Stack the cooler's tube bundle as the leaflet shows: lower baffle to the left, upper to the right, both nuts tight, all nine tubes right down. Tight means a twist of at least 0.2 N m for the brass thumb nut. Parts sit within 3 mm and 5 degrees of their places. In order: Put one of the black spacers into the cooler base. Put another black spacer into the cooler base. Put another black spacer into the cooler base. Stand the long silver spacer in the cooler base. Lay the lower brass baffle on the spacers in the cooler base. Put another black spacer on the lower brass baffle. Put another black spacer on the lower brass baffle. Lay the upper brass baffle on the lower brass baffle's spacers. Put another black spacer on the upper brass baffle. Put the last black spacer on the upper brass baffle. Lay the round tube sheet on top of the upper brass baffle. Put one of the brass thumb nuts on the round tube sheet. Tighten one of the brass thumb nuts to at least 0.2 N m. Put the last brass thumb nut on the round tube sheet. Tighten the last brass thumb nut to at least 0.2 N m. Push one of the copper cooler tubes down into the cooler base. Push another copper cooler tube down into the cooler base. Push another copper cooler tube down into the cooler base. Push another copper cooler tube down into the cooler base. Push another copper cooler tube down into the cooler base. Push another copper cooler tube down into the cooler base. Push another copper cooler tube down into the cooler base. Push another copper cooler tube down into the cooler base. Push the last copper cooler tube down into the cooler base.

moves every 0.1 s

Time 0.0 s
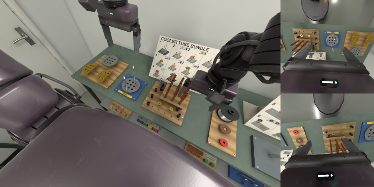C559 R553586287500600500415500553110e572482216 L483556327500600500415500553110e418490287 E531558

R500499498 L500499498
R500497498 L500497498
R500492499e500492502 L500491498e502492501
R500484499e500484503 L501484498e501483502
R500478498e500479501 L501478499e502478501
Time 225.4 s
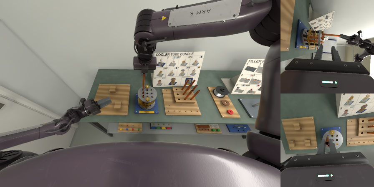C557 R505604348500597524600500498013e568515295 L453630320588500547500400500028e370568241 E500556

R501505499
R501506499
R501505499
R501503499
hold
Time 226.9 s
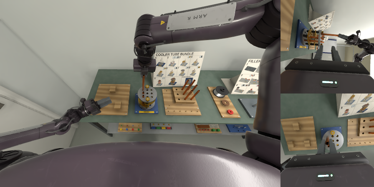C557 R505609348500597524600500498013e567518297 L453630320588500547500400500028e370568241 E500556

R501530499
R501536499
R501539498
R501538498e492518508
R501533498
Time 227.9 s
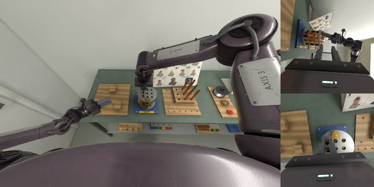C557 R505640348500597524600500498013e563534303 L453630320588500547500400500028e370568241 E500556

R501503498500501500506
hold
R501500499
hold
hold
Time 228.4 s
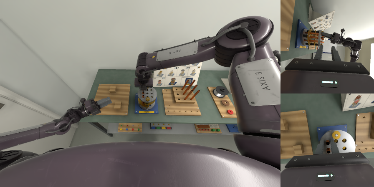C557 R505641348501597524600500497023e562535304 L453630320588500547500400500028e370568241 E500556

hold
hold
hold
R501488499
R504477499500500500511
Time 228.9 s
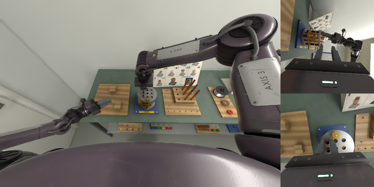C557 R505638348501597524600500497019e563534303 L453630320588500547500400500028e370568241 E500556

R520477498
R537483496
R548491496e537489488
R553497497
R554499497
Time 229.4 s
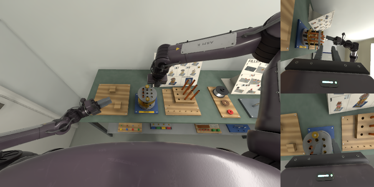C557 R527632346501597524600500497030e580527297 L453630320588500547500400500028e370568241 E500556

R553500497e541505483
R552501497e546516480
R553501497e547523477
R554500497e542521474
R555500497e536515472
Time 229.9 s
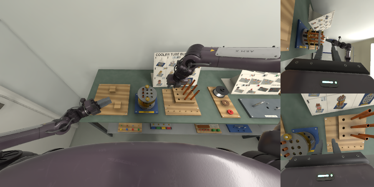C557 R557632345500597524600500497030e605535284 L453630320588500547500400500028e369568241 E500556

R554500497e533516470
R554500497e527513471
R554501496500500500500e522507471
R550500497e518507474
R542500498e513511481
